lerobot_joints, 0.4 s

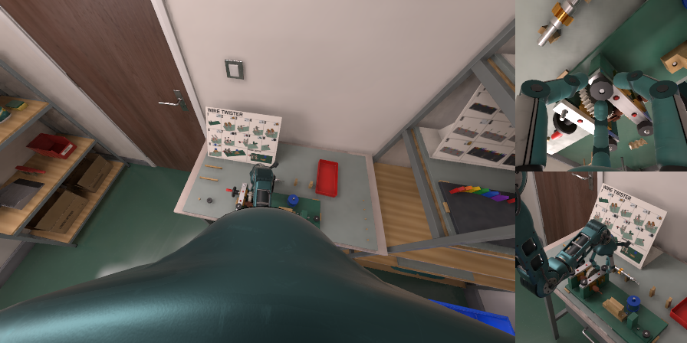R joints -1 3 102 7 -65 169, 461 18 128, 0 0 -100, -98 -19 0, 36, tips 0 -27 153, 23 13 152, -23 13 152. Torso joints 834. Base. Camera 97 4 912, 50 3 -87, 7 -100 0
{"j1.pos": -0.7, "j2.pos": 2.5, "j3.pos": 101.5, "j4.pos": 7.5, "j5.pos": -64.8, "j6.pos": 168.8, "grip.pos": 25, "thumb_x.pos": 0.0, "thumb_y.pos": -26.6, "thumb_z.pos": 152.7, "index_x.pos": 22.6, "index_y.pos": 13.1, "index_z.pos": 152.3, "middle_x.pos": -23.0, "middle_y.pos": 13.3, "middle_z.pos": 152.0, "t1.pos": 834.0, "forward.pos": 0.0, "left.pos": 0.0, "turn_left.pos": 0.0}

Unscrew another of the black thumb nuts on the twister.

{"j1.pos": -0.7, "j2.pos": 2.5, "j3.pos": 101.5, "j4.pos": 7.5, "j5.pos": -64.9, "j6.pos": 168.7, "grip.pos": 16, "thumb_x.pos": 0.0, "thumb_y.pos": -19.6, "thumb_z.pos": 152.7, "index_x.pos": 18.6, "index_y.pos": 11.1, "index_z.pos": 152.3, "middle_x.pos": -17.4, "middle_y.pos": 9.8, "middle_z.pos": 152.5, "t1.pos": 834.0, "forward.pos": -0.1, "left.pos": 0.0, "turn_left.pos": 0.0}
